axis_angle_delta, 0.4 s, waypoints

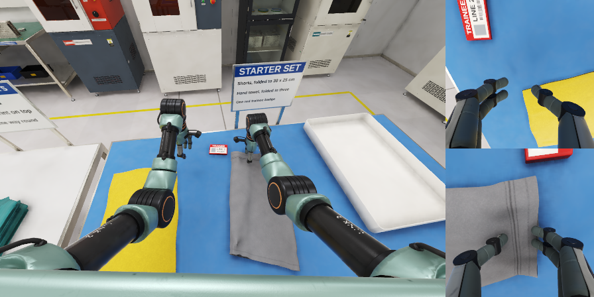R 626 -121 29, 2 0 -100, 100 -9 2, 38, tips 0 -28 145, 12 27 147, -12 27 146. L 585 177 118, 0 0 -100, -99 12 0, 38, tips 0 28 146, 12 -27 146, -12 -27 146. Base. Head 1 51. Camera 131 2 714, 62 1 -78, 2 -100 0

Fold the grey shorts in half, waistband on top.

right position: 0.0 -0.1 -0.7; thumb: 0.0 0.0 0.0; index: 0.0 0.0 0.0; middle: 0.0 0.0 0.0
left position: 0.0 0.0 0.0; gripper: 3.7; thumb: 0.0 0.0 0.1; index: 0.0 0.0 0.0; middle: 0.0 -0.1 0.0
base: 0.0 0.0 0.0
